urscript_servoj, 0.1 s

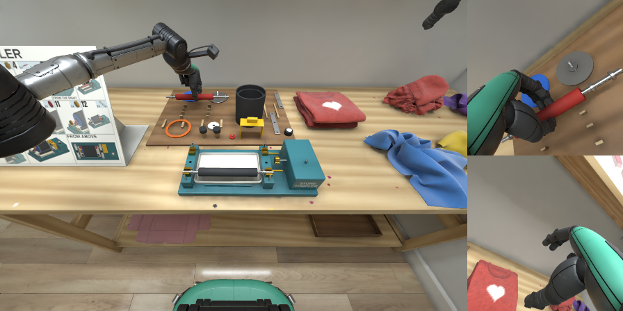R joints 86 61 -24 116 48 -92 38, 572 -325 352, 49 -9 -86, 85 -14 50, 86, tips 15 -3 125, 24 97 126, 6 97 126, -10 40 66, -21 39 59. L joints 110 22 -96 55 73 -59 39, 764 143 70, 0 1 -100, -100 -1 0, 18, tips 15 -30 124, 24 -62 126, 7 -63 125, -10 -41 57, -22 -41 52. Torso joints 142. Base. Head 0 34. Camera 201 0 374, 65 0 -76, 0 -100 0
servoj([1.4933, 1.0609, -0.4196, 2.0175, 0.8357, -1.5985, 0.6567]) # right
rq_move(28) # right
set_thumb([0.015, -0.003, 0.125]) # right
set_index([0.024, 0.097, 0.126]) # right
set_middle([0.006, 0.097, 0.126]) # right
set_ring([-0.010, 0.040, 0.066]) # right
set_little([-0.021, 0.039, 0.059]) # right
servoj([1.9196, 0.3921, -1.6778, 0.9602, 1.2774, -1.0260, 0.6840]) # left
rq_move(209) # left
set_thumb([0.015, -0.030, 0.124]) # left
set_index([0.024, -0.062, 0.126]) # left
set_middle([0.007, -0.063, 0.125]) # left
set_ring([-0.010, -0.041, 0.057]) # left
set_little([-0.022, -0.041, 0.052]) # left
set_torso([0.142])
set_base([0.000, 0.000, 0.0000])
set_head([0.0015, 0.5997])

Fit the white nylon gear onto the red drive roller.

servoj([1.5602, 0.9662, -0.4729, 1.9842, 0.8494, -1.6427, 0.6174]) # right
rq_move(83) # right
set_thumb([0.015, 0.008, 0.125]) # right
set_index([0.024, 0.086, 0.126]) # right
set_middle([0.006, 0.086, 0.126]) # right
servoj([1.9735, 0.4450, -1.6632, 1.0386, 1.2776, -1.0729, 0.6996]) # left
rq_move(247) # left
set_thumb([0.016, -0.041, 0.121]) # left
set_index([0.023, -0.055, 0.124]) # left
set_middle([0.006, -0.059, 0.123]) # left
set_little([-0.021, -0.041, 0.052]) # left
set_base([0.000, 0.000, 0.0001])
